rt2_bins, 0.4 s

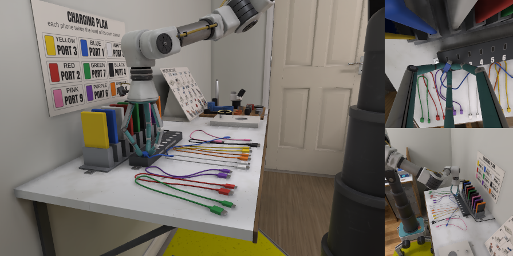R 553 -54 42, 0 0 -100, -67 -74 0, 16, tips 0 -19 200, 10 7 200, -9 7 200. Base. Camera 214 562 286, 30 -92 -25, -95 -30 -2

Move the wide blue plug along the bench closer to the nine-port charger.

0 128 128 128 128 128 129 235 128 125 128 127 129 127 128 128 128 128 128 128
